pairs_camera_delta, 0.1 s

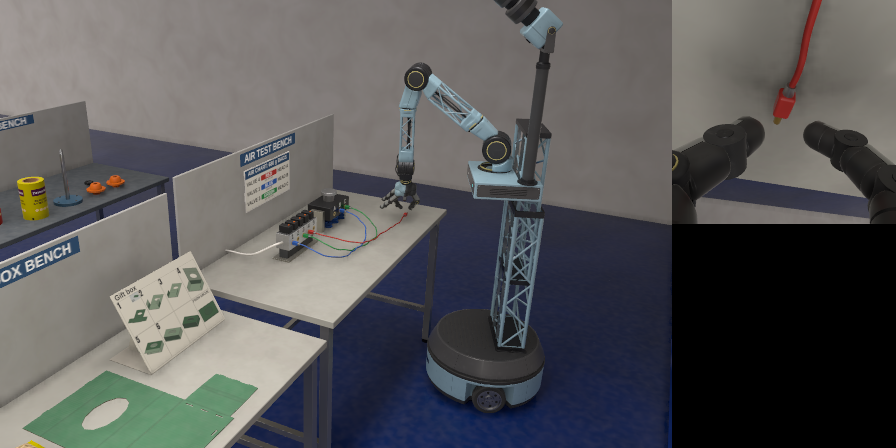R 374 -96 3431, 7 70 71, -98 -9 18, 28, tips 0 -27 176, 30 123 159, 0 25 178, -30 122 160. Base. Camera 1247, 2 -93 -37

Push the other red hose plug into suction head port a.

position x=-1 y=+3 z=+2 rotation rx=+0.1 ry=-0.1 rz=+0.0 grip=+1 thumb thumb_x=+0 thumb_y=+0 thumb_z=+0 index index_x=+0 index_y=+3 index_z=-2 middle middle_x=+0 middle_y=+0 middle_z=+0 ring ring_x=+0 ring_y=+4 ring_z=-4 | base forward=+0 left=+0 turn_left=+0.0
